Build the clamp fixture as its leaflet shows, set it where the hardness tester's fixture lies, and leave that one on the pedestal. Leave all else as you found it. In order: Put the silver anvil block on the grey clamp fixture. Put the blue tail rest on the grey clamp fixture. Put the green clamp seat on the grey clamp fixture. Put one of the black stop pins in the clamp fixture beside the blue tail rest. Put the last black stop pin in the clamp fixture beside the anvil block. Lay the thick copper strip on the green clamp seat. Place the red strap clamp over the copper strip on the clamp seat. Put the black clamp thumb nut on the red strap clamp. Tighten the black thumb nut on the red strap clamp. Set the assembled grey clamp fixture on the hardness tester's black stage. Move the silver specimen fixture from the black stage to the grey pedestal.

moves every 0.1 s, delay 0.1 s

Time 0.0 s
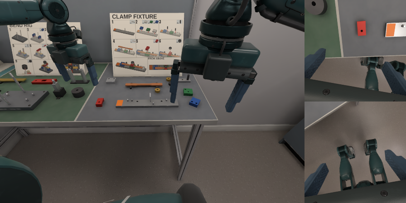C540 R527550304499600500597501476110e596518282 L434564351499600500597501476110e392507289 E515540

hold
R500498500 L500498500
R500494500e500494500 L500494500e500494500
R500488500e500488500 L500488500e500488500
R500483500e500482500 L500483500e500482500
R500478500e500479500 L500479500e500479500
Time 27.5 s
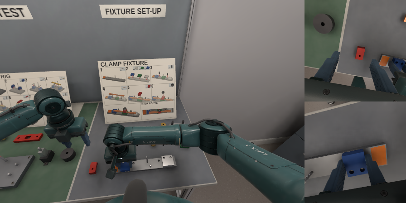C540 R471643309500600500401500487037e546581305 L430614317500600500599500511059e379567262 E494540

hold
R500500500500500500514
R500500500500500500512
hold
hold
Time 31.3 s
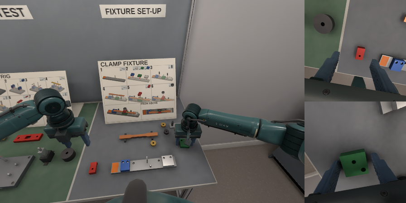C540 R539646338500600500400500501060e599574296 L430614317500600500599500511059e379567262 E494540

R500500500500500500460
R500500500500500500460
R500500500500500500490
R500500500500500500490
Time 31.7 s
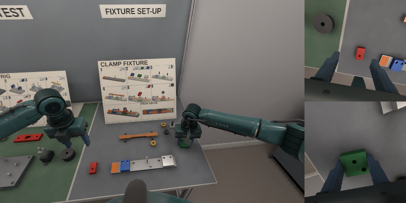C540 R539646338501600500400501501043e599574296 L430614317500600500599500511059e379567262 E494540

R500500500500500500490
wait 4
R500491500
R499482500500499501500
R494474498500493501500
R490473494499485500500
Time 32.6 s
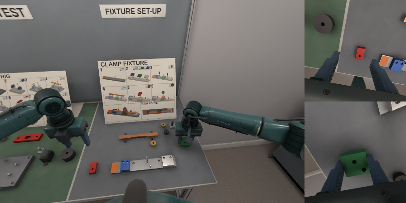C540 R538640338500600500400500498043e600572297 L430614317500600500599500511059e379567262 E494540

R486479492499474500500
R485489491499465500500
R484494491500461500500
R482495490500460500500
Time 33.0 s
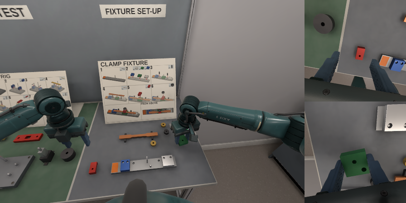C540 R532634334500600500411500454043e598569299 L430614317500600500599500511059e379567262 E494540

R481495489499460500500
R481496489499461500500
R481496490499461500500e490493509
R481496490500461501500
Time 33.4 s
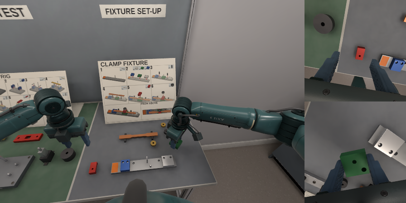C540 R524633330500600500450500413043e594567303 L430614317500600500599500511059e379567262 E494540

R480495489500460501500
R481495488499460500500
R481495489499460500500
R481496490499460500500
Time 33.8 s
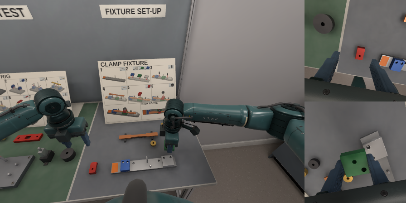C540 R517631325500600500506500400043e589565306 L430614317500600500599500511059e379567262 E494540

R480496489500460500500
R481495489500460500500
R481495489499461500500
R481495490499460500500
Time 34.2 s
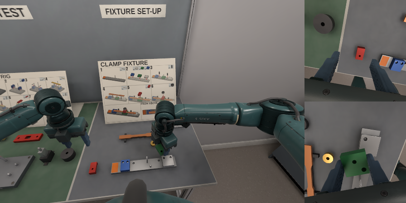C540 R508629320500600500560500420043e582564309 L430614317500600500599500511059e379567262 E494540

R481496490499461500500
R480496489500460501500
R481496489500460501500
R483496490499460500500
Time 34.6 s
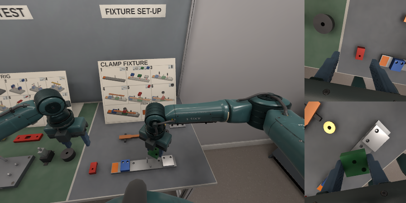C540 R501627315500600500594500466043e575562312 L430614317500600500599500511059e379567262 E494540

R486497492499462500500
R488499494500466500500
R490503494500478500500
R491507495
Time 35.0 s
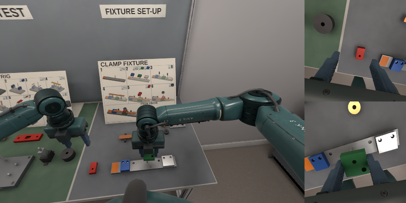C540 R495627313500600500599500511043e570560314 L430614317500600500599500511059e379567262 E494540

R494506497500498500500
hold
hold
hold
R501501499
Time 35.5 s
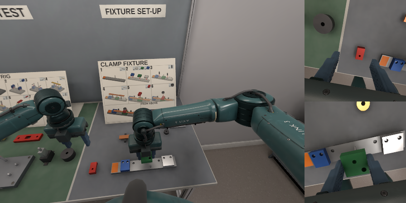C540 R494628312500600500599500513043e568561314 L430614317500600500599500511059e379567262 E494540

R502503499500502500500
R502505499
R501505500
R500504501
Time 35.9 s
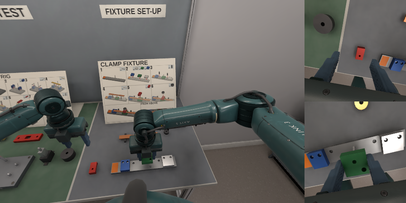C540 R494630311500600500599500511043e569562313 L430614317500600500599500511059e379567262 E494540

R499503501
R499503501
R500504500
R500505500
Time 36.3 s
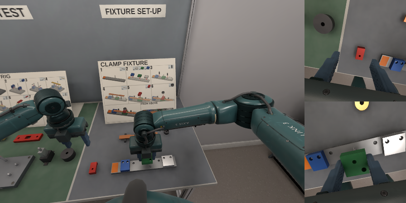C540 R494632312500600500599500511043e568563313 L430614317500600500599500511059e379567262 E494540

R500505500
R500506500
R500506499
R500506500
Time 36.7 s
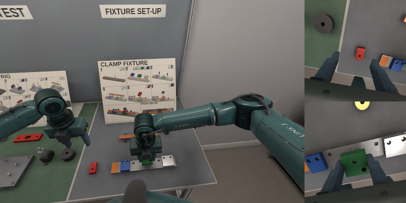C540 R494634312500600500599500511043e568563313 L430614317500600500599500511059e379567262 E494540

R500506500
R500506500
R500505500500501500500
R500505500
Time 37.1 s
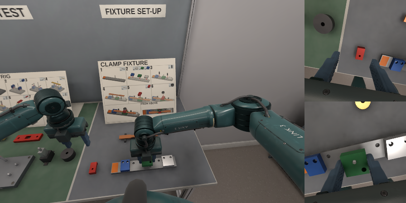C540 R494636312500600500599500511043e568565313 L430614317500600500599500511059e379567262 E494540

R500507500
R501509500
R500500500
hold
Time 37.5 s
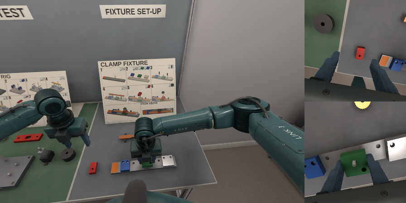C540 R494638311500600500599500511043e568566312 L430614317500600500599500511059e379567261 E494540

hold
hold
hold
hold
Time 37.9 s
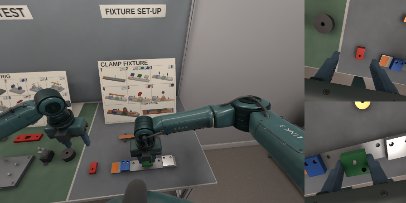C540 R494637312500600500599500511043e568565313 L430614317500600500599500511059e379567262 E494540

hold
R501499500
R501498501
R501499501
R501501501
R501504500
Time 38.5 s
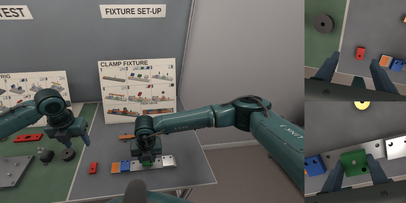C540 R494636312500600500599500511043e568565313 L430614317500600500599500511059e379567262 E494540

R501505500
R501508500
R501510500
R500500500
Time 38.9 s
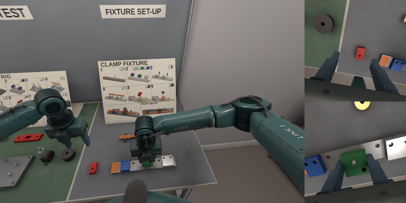C540 R494637312499600501599500511043e568565313 L430614317500600500599500511059e379567262 E494540

hold
hold
hold
hold
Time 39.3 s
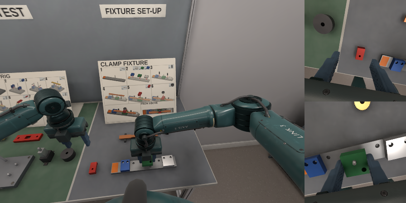C540 R494636312500600500599500511043e568565313 L430614317500600500599500511059e379567262 E494540

hold
hold
R501499499
hold
hold
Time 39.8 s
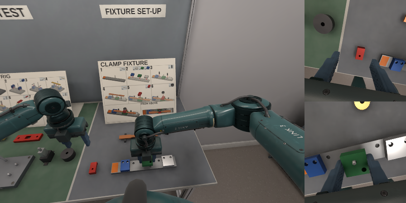C540 R494636312500600500599500511043e568565313 L430614317500600500599500511059e379567262 E494540

R500501500
R500504500
R500506500
R501508500
R500500500
